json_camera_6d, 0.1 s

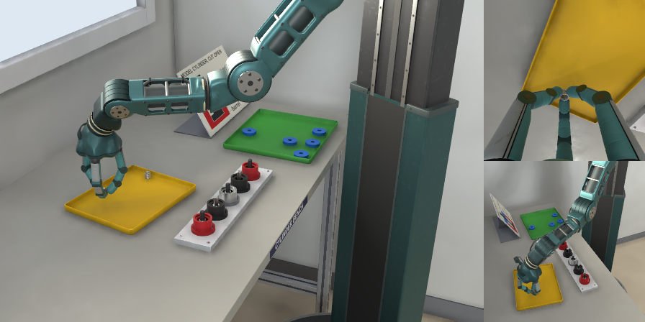R -309 63 1450, -1 89 45, 84 25 -48, 10, tips 0 -13 152, 12 7 152, -11 7 152. Base. Camera 1576, 1 -90 -45
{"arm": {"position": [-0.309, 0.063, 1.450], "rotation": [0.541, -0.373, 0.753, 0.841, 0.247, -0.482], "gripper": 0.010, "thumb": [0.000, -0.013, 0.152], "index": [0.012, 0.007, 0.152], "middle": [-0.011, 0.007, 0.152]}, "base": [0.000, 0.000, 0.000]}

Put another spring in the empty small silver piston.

{"arm": {"position": [-0.267, 0.045, 1.453], "rotation": [0.620, -0.348, 0.704, 0.785, 0.282, -0.552], "gripper": 0.000, "thumb": [0.000, -0.005, 0.148], "index": [0.003, 0.002, 0.147], "middle": [-0.002, 0.001, 0.146]}, "base": [0.000, 0.000, 0.000]}
